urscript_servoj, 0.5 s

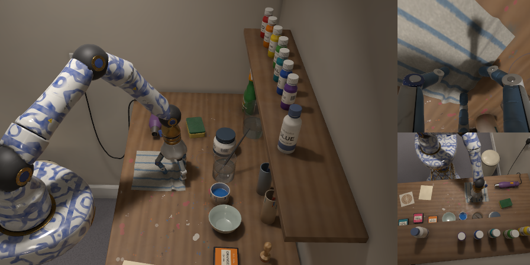R joints -59 58 -25 93 33 33 17, 459 326 778, 9 -1 -100, 100 0 9, 65, tips 0 -39 146, 35 20 146, -36 20 146. Torso joints 558. Camera 485 -708 1865, 3 75 -66, 100 -1 4
servoj([-1.0292, 1.0157, -0.4402, 1.6198, 0.5825, 0.5725, 0.2991])
rq_move(139)
set_thumb([0.000, -0.039, 0.146])
set_index([0.035, 0.020, 0.146])
set_middle([-0.036, 0.020, 0.146])
set_torso([0.558])

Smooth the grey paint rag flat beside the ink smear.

servoj([-0.9852, 1.0378, -0.4130, 1.5709, 0.5842, 0.6490, 0.2854])
rq_move(129)
set_thumb([0.000, -0.046, 0.147])
set_index([0.037, 0.021, 0.146])
set_middle([-0.038, 0.021, 0.146])
